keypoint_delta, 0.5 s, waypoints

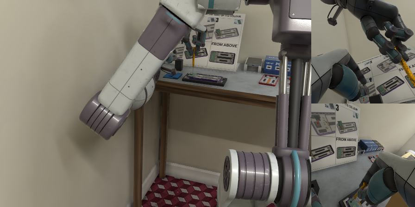R 183 312 1442, 8 99 9, 97 -10 23, 0, tips 22 46 153, 25 67 155, 9 56 78. L 96 348 1526, 44 36 82, 4 91 -42, 0, tips 22 -45 154, 25 -71 155, 9 -55 93. Base. Camera 1254, 1 37 93, 100 -3 0

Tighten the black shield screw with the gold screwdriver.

R512499497482501492470501524t504518494i503481493m500500500 L500500500501504499500496502t500500500i500500501m500499500 B500500500
